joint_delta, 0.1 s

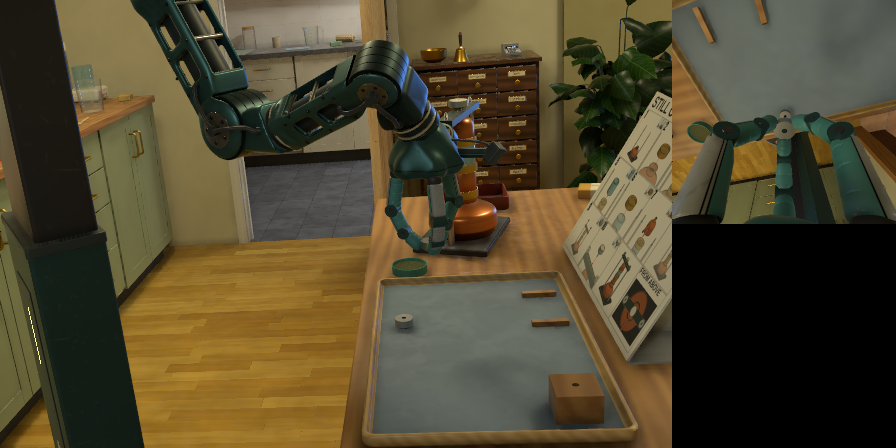R joints 69 23 90 40 -100 114, 300 -383 138, 0 0 -100, -99 -15 0, 19, tips 0 -18 152, 17 10 152, -15 8 152. Torso joints 843. Base. Camera -284 -1184 484, 46 83 -30, 86 -50 -9

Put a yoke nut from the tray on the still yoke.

R450520541488487580485t500514493i482490490m515491491 B500500500
